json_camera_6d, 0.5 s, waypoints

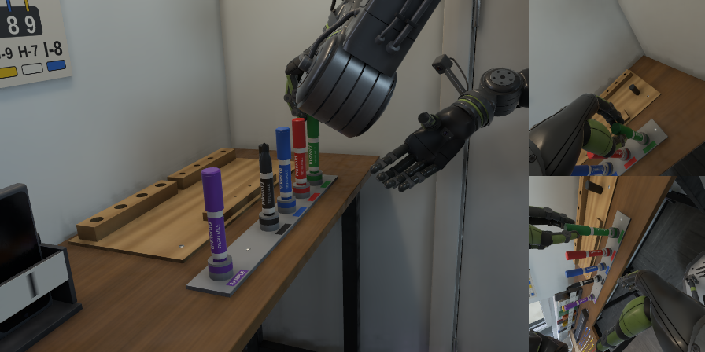R 212 -47 766, -68 19 -71, -44 67 60, 96, tips 15 -12 123, 21 106 124, 4 106 125, -13 107 122, -28 104 102. L 87 -112 880, 4 96 29, 85 12 -52, 14, tips 15 -32 124, 24 -61 125, 6 -61 125, -10 -43 56, -22 -42 51. Camera 1045, -6 -95 -30
{"right": {"position": [0.212, -0.047, 0.766], "rotation": [-0.589, -0.721, 0.365, -0.443, 0.666, 0.600], "gripper": 0.096, "thumb": [0.015, -0.012, 0.123], "index": [0.021, 0.106, 0.124], "middle": [0.004, 0.106, 0.125], "ring": [-0.013, 0.107, 0.122], "little": [-0.028, 0.104, 0.102]}, "left": {"position": [0.087, -0.112, 0.880], "rotation": [0.529, -0.268, 0.805, 0.848, 0.121, -0.517], "gripper": 0.014, "thumb": [0.015, -0.032, 0.124], "index": [0.024, -0.061, 0.125], "middle": [0.006, -0.061, 0.125], "ring": [-0.010, -0.043, 0.056], "little": [-0.022, -0.042, 0.051]}}

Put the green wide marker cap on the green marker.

{"right": {"position": [0.212, -0.047, 0.766], "rotation": [-0.589, -0.721, 0.364, -0.443, 0.665, 0.601], "gripper": 0.096, "thumb": [0.015, -0.012, 0.123], "index": [0.021, 0.106, 0.124], "middle": [0.004, 0.106, 0.125], "ring": [-0.013, 0.107, 0.122], "little": [-0.028, 0.104, 0.102]}, "left": {"position": [0.088, -0.106, 0.881], "rotation": [0.529, -0.268, 0.805, 0.848, 0.121, -0.516], "gripper": 0.000, "thumb": [0.016, -0.049, 0.119], "index": [0.022, -0.053, 0.122], "middle": [0.006, -0.054, 0.122], "ring": [-0.010, -0.044, 0.056], "little": [-0.021, -0.042, 0.051]}}
